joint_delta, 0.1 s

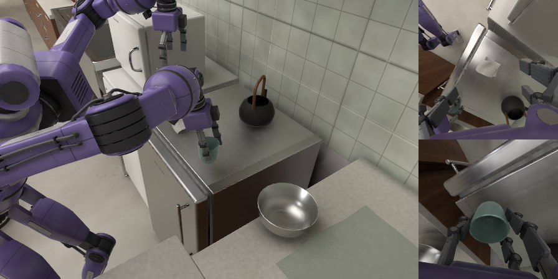R joints 142 16 -94 80 -82 74 -93, 536 265 94, 24 2 -97, -10 99 0, 64. L joints -59 88 113 106 112 -110 13, 345 504 286, 0 0 -100, 0 100 0, 128. Torso joints 356. Camera 693 -460 728, -16 76 -63, 98 21 0

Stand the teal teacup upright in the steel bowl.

R506536505479518513437492 L500501502499500499501500 T499
